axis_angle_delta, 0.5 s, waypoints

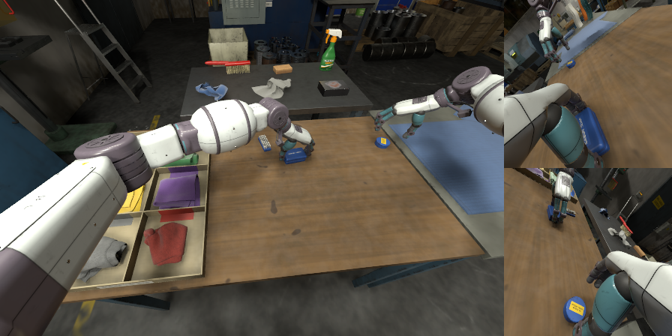R 775 -660 891, 7 -5 -100, 58 82 0, 86, tips 21 5 153, 29 111 155, 5 111 155. L 736 -239 824, 9 1 -100, -13 99 0, 87, tips 21 -5 154, 30 -112 155, 6 -113 154. Base. Head -6 50. Camera 205 -8 1407, 63 -6 -77, -10 -100 0

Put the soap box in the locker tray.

right position: 0.0 0.0 0.0; rotation: 0.06 0.55 -0.83 0.1; gripper: 8.6; thumb: 0.0 0.0 0.0; index: 0.0 0.0 0.0; middle: 0.0 0.0 0.0
left position: 0.0 -0.1 1.9; rotation: -0.96 -0.21 -0.20 0.1; gripper: 7.2; thumb: 0.0 -1.6 0.0; index: 0.0 1.1 0.0; middle: 0.0 0.6 0.0
